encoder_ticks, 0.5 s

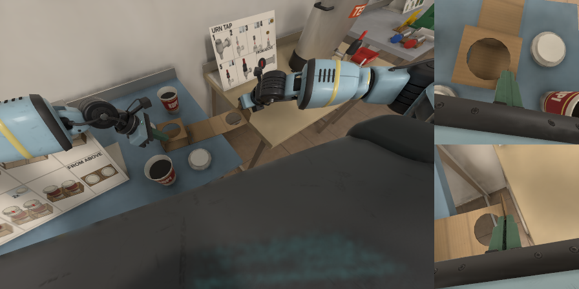R joints 103 59 -100 111 -131 58 64, 556 -293 73, 55 2 -84, 5 -100 1, 2. L joints 113 35 -110 98 -74 42 -35, 502 62 78, 3 -53 -85, -100 -4 -1, 0. Torso joints 446. Base. Head -19 59. Camera 153 -23 524, 49 -17 -86, -33 -94 0
3225,2716,912,3316,553,2707,2778,2,3334,2443,794,3164,1210,2524,1652,0,446,0,0,2048,1827,2718

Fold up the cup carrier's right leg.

3249,2551,834,3303,420,2980,2822,0,3333,2440,790,3161,1208,2527,1654,0,444,0,0,2048,1827,2718
